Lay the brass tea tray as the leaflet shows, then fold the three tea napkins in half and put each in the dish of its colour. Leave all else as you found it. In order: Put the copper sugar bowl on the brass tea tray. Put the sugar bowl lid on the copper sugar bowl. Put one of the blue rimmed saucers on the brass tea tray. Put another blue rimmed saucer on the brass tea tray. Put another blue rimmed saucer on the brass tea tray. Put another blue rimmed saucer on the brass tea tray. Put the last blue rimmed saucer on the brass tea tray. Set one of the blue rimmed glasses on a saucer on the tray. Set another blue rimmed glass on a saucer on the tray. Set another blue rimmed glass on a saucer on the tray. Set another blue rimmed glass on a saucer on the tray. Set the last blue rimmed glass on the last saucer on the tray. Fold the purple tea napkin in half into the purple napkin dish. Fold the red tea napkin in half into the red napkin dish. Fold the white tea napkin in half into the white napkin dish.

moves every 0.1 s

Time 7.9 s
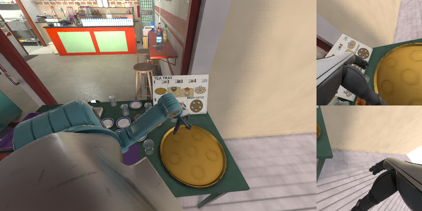C542 R616617235500600500578500563096t515488623i521606624m504606625e574607162 L530619350501600499442500419096t515512623i521394624m504394625e457610313 E552542

L465509534501486501500
L464508533501485500500
L464506531501483500500
L464506529500483500500
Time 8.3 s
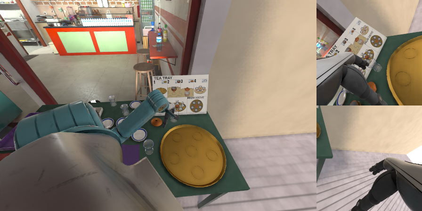C542 R616617235500600500578500563096t515488623i521606624m504606625e574607162 L515622364500600500460500408096t515512623i521394624m504394625e449609311 E552542

L465505527500482501500
L465504525500482501500
L466504523501482500500
L467504522501482500500
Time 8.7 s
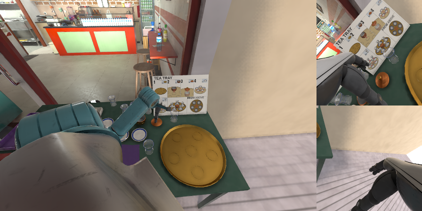C542 R616617235500600500578500563096t515488623i521606624m504606625e574607162 L500624374501600500485500401096t515512623i521394624m504394625e445609310 E552542

L468504522500482501500
L468503522500482501500
L469502521500482500500
L470502520500483500500e497498504
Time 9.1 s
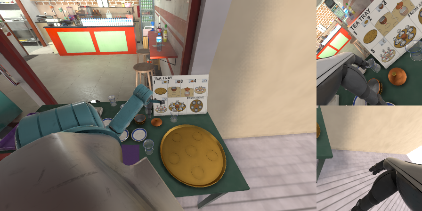C542 R616617235500600500578500563096t515488623i521606624m504606625e574607162 L487626383500600499511499401096t515512623i521394624m504394625e445609310 E552542

L473503518501485501500
L476503516501487501500
L481502513500489500500
L484501511500491500500
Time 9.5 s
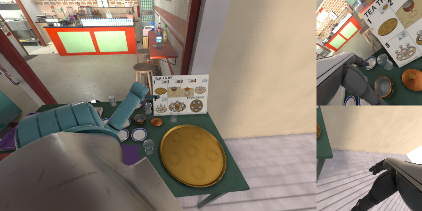C542 R616617235500600500578500563096t515488623i521606624m504606625e574607162 L477627389500600500530500405096t515512623i521394624m504394625e445608312 E552542

L488500508500493501500
L491500506501495501500
L495500503
L499500501500499500500
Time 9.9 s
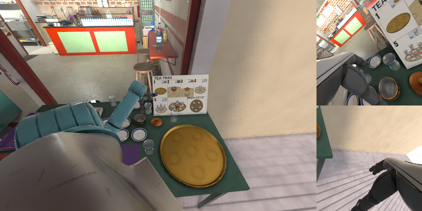C542 R616617235500600500578500563096t515488623i521606624m504606625e574607162 L473627392500600500537500407096t515512623i521394624m504394625e445607313 E552542

hold
hold
L500500500
L499502500
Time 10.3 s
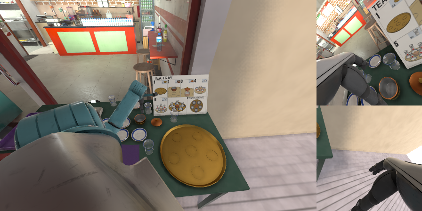C542 R616617235500600500578500563096t515488623i521606624m504606625e574607162 L473627392500600500537500407096t515512623i521394624m504394625e445607313 E552542

L498507501
L497512502
L497515503
L496517503
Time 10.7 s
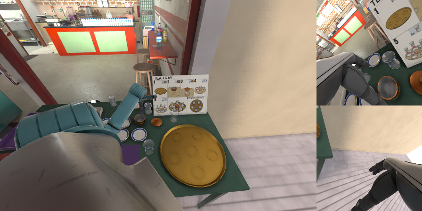C542 R616617235500600500578500563096t515488623i521606624m504606625e574607162 L472632393500600500537500407096t515512623i521394624m504394625e445608311 E552542

L496520503
L495523503
L495527503
L496528502
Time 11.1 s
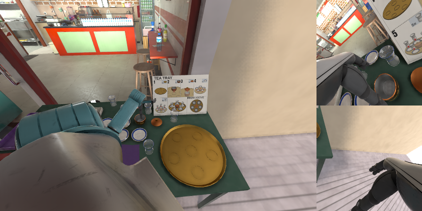C542 R616617235500600500578500563096t515488623i521606624m504606625e574607162 L470642394500600500537500407096t515512623i521394624m504394625e445609309 E552542

L498529501
L499528501
L499526501e500502496
L500523500e499501497
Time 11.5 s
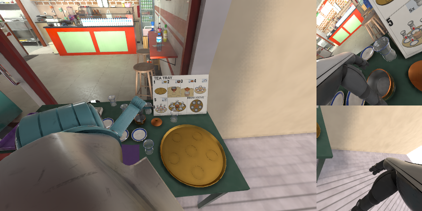C542 R616617235500600500578500563096t515488623i521606624m504606625e574607162 L469653395500600500537500407096t515512623i521394624m504394625e445610306 E552542

L500520500
L500516500
L500513500
L501511499
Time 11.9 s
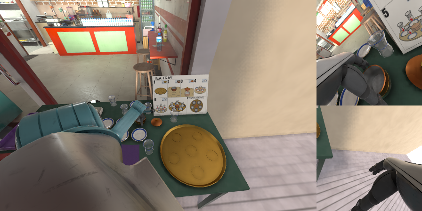C542 R616617235500600500578500563096t515488623i521606624m504606625e574607162 L469660395500600500537500407096t515512623i521394624m504394625e446611306 E552542

L501509500
L500506500
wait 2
Lt500498501i500502501m500503500
Lt500496501i500505501m500505500
